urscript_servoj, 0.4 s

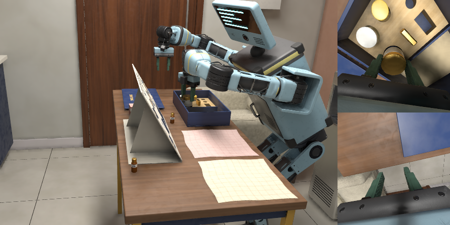R joints 143 61 -93 90 -80 105 -60, 525 -407 137, 0 0 -100, 100 -1 0, 48. L joints 132 3 -87 89 -81 94 -64, 454 -61 70, 0 1 -100, -50 87 1, 53. Torso joints 325. Base. Camera 859 1498 589, -18 -92 -35, -98 18 4
servoj([2.4955, 1.0670, -1.6240, 1.5693, -1.3950, 1.8279, -1.0425]) # right
rq_move(143) # right
servoj([2.3021, 0.0593, -1.5176, 1.5613, -1.4069, 1.6418, -1.1096]) # left
rq_move(132) # left
set_torso([0.325])
set_base([0.000, 0.000, 0.0000])

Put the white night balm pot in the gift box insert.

servoj([2.2977, 0.0562, -1.5211, 1.5588, -1.4114, 1.6379, -1.1096]) # left
rq_move(155) # left
